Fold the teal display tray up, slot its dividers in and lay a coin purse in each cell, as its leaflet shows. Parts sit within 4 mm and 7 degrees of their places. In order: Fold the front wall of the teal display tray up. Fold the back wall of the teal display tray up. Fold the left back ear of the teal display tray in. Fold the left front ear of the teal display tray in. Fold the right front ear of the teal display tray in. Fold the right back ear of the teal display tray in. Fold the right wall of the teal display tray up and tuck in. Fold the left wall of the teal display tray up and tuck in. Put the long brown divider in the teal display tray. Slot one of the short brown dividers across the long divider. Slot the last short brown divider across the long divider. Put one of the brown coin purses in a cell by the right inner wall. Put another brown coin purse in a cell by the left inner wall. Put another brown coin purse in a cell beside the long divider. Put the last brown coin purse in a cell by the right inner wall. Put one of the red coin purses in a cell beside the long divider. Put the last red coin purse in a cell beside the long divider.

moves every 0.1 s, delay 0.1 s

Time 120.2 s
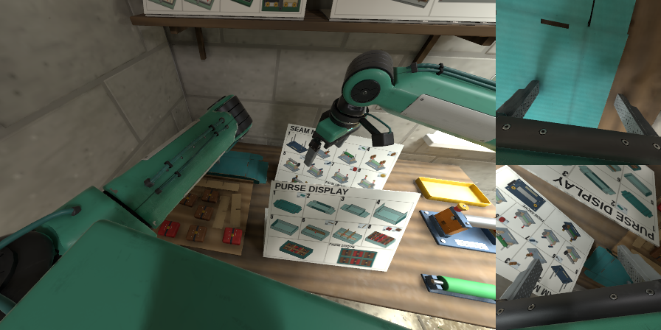C550 R555587332502599514416509447110e635548282 L463669412500600497516503599110e489563339 E517549

L499501492
L498501491
L498501493
L498501494
L498501494
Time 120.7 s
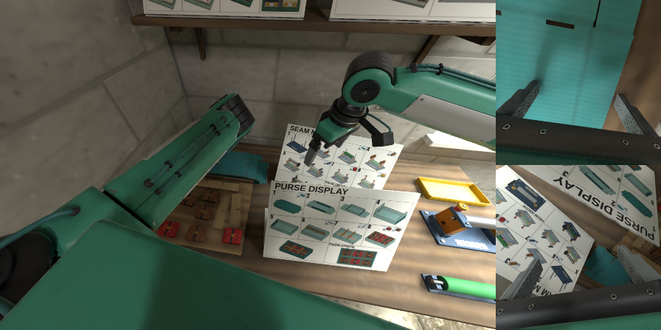C550 R555587332502599514416509447110e635548282 L463670410500600498516502599110e490562338 E517549

L499502496
L499504497
L499506498501500500500
L499507498
hold
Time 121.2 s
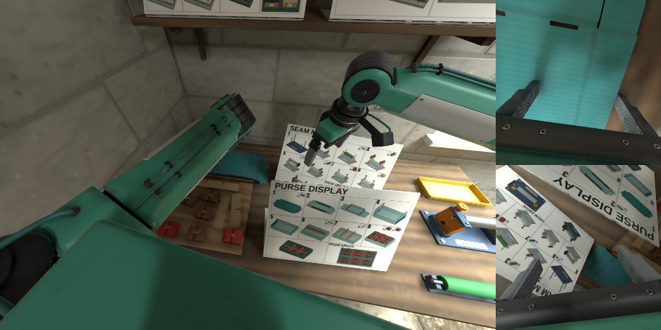C550 R555587332502599514416509447110e635548282 L463670409500600498516502599109e491562339 E517549

hold
L499507498501500499496
hold
L499508499501500500496
hold
L499508498501500500496
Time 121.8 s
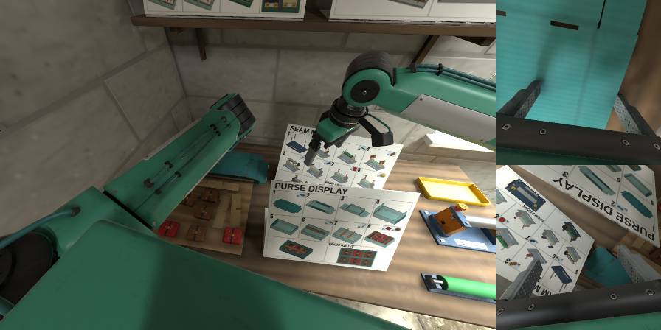C549 R555587332502599514416509447110e635548282 L463670410500600497516503599105e491562339 E517549

hold
L499508498501500499496
hold
L499508497501500500496
L499508497501500500505
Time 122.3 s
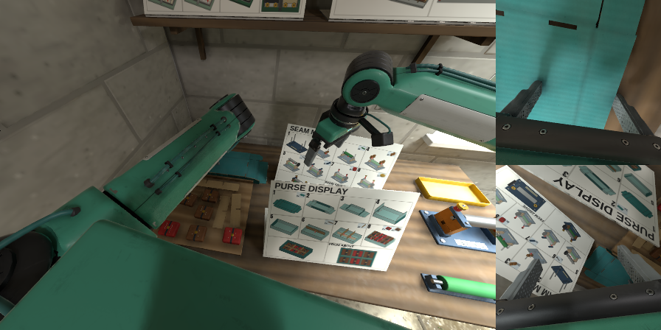C549 R555587332502599514416509447110e635548282 L463670410500600498516502599102e490562339 E517549

hold
L499508497501500499505
hold
L499508497501500500505
hold
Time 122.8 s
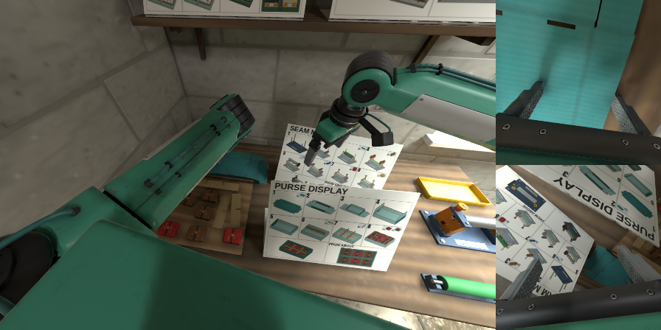C550 R555587332502599514416509447110e635548282 L463670410500600498516502599098e490562339 E517549

L498508496501500499505
hold
L498508496501500500505
hold
L498508496501500500505
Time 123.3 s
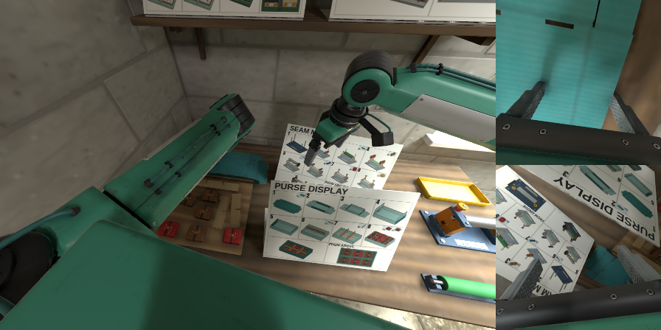C550 R555587332502599514416509447110e635548282 L463670410500600498516502599093e490562338 E517549

hold
L498508495501500499505
hold
hold
L498508495500500500500
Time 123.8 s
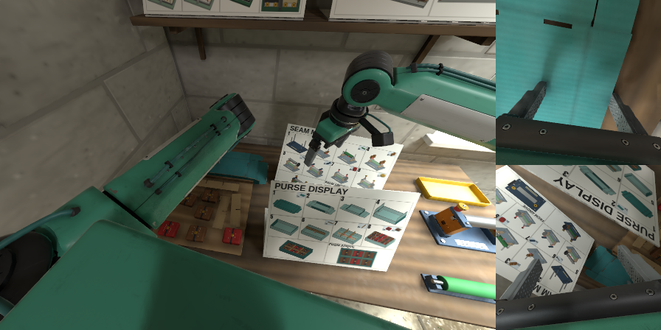C550 R555587332502599514416509447110e635548282 L463670410500600498516502599090e490562338 E517549

hold
hold
hold
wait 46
L498506495504500499500
L498504495508500498500e503492499
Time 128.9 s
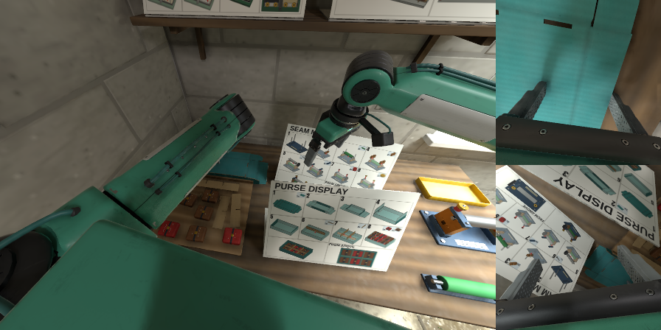C550 R555587332502599514416509447110e635548282 L463670410500600498516502599090e490562338 E517549

L498503495510500498500
L498503494510500498505
L498503494510500498500
L498503494511500498505
L498502494511500498500
